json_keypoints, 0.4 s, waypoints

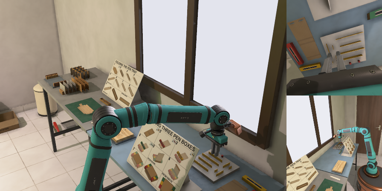R 758 -60 139, -1 1 -100, -20 98 1, 14. Base. Camera -23 -1205 1115, 29 85 -43, 94 -34 -2
{"arm": {"points": [758.7, -61.0, 259.0, 761.4, -77.1, 138.9, 754.6, -43.7, 139.1]}, "base": [0.0, 0.0, 0.000]}

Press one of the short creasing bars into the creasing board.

{"arm": {"points": [780.1, -94.0, 190.2, 784.1, -111.0, 70.2, 775.7, -78.1, 70.1]}, "base": [-0.3, 0.2, -0.001]}
